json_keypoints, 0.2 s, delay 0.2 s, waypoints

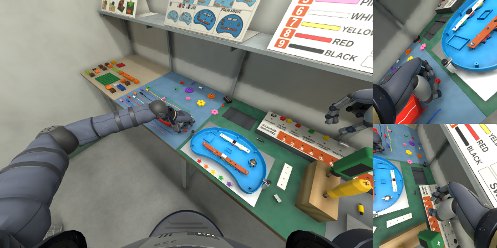R 359 -419 266, 0 0 -100, 100 10 0, 19, tips 15 29 124, 24 64 125, 6 63 125, -10 40 66, -21 39 60. L 546 4 12, 3 -5 -100, -56 82 -6, 10, tips 17 -29 106, 18 -65 107, 6 -44 74, -9 -40 66, -21 -39 59. Base. Head 0 49. Camera 128 0 532, 66 0 -75, 0 -100 0
{"right": {"points": [359.1, -419.3, 386.0, 339.8, -421.1, 265.9, 378.8, -417.4, 266.0], "thumb": [14.9, 29.4, 124.4], "index": [24.0, 63.7, 125.2], "middle": [5.7, 63.5, 124.8], "ring": [-9.6, 40.2, 66.2], "little": [-21.5, 39.3, 59.8]}, "left": {"points": [541.4, 9.9, 131.5, 537.0, 17.0, 10.8, 554.1, -8.0, 12.5], "thumb": [17.2, -29.0, 106.0], "index": [17.7, -65.1, 107.3], "middle": [6.1, -43.5, 74.5], "ring": [-9.5, -40.3, 65.9], "little": [-21.4, -38.8, 59.3]}, "base": [0.0, 0.0, 0.000], "head": [0.000, 0.851]}

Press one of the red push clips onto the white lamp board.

{"right": {"points": [359.2, -419.4, 385.9, 340.2, -421.1, 265.9, 378.6, -417.5, 265.9], "thumb": [14.9, 29.5, 124.4], "middle": [5.7, 62.7, 125.0], "little": [-21.0, 39.3, 59.0]}, "left": {"points": [541.6, 10.1, 129.3, 536.9, 17.5, 8.7, 554.4, -7.9, 10.4], "thumb": [17.5, -28.7, 106.3], "index": [17.6, -65.1, 107.3], "middle": [6.0, -43.2, 74.6], "ring": [-9.7, -40.6, 66.5], "little": [-21.3, -38.9, 59.1]}, "base": [0.0, 0.0, 0.001], "head": [0.002, 0.848]}
